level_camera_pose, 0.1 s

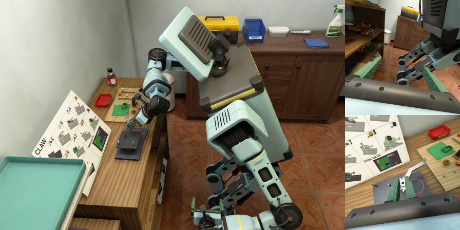R -238 858 1003, -72 66 22, 29 0 96, 14. L 111 1087 701, 11 27 96, 99 -1 -11, 110. Base. Camera 1839, -3 63 77, 100 4 0
R441715501428566522529500596014 L528772425511527596599499489110 B500500500

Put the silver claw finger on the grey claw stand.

R440713490432566533544500590006
